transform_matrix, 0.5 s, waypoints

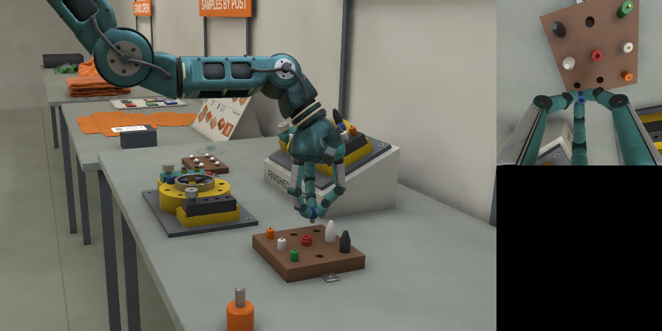R 404 -397 65, 0 0 -100, -9 100 0, 10, tips 0 -11 152, 14 8 153, -11 7 151. Base. Camera -462 -737 400, 84 46 -27, 48 -88 0
matrix: -0.996 -0.092 0.004 0.404 -0.092 0.996 -0.001 -0.397 -0.004 -0.002 -1.000 0.065; gripper: 0.010; thumb: 0.000 -0.011 0.152; index: 0.014 0.008 0.153; middle: -0.011 0.007 0.151
base: 0.000 0.000 0.000

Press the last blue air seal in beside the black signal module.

matrix: -0.996 -0.084 0.001 0.426 -0.084 0.996 0.001 -0.285 -0.001 0.001 -1.000 0.102; gripper: 0.000; thumb: 0.000 0.005 0.144; index: -0.006 -0.004 0.140; middle: 0.006 -0.002 0.141
